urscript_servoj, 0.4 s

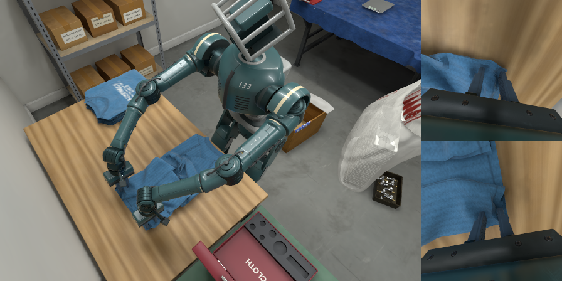R joints 77 10 -95 40 -94 69 -58, 632 -121 824, 11 4 -99, 99 -1 11, 24. L joints 78 5 -98 36 -92 68 -57, 630 90 822, 11 -3 -99, 99 0 11, 29. Torso joints 403. Base. Camera 698 539 1871, -40 -46 -80, -76 65 0
servoj([1.3429, 0.1735, -1.6587, 0.7016, -1.6441, 1.1999, -1.0129]) # right
rq_move(200) # right
servoj([1.3543, 0.0811, -1.7172, 0.6288, -1.5974, 1.1936, -0.9970]) # left
rq_move(187) # left
set_torso([0.403])
set_base([0.000, 0.000, 0.0000])

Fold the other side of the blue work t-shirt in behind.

servoj([1.3670, 0.1799, -1.6519, 0.7215, -1.6246, 1.2559, -1.0060]) # right
rq_move(125) # right
servoj([1.3776, 0.0864, -1.7059, 0.6451, -1.5755, 1.2475, -0.9951]) # left
rq_move(126) # left
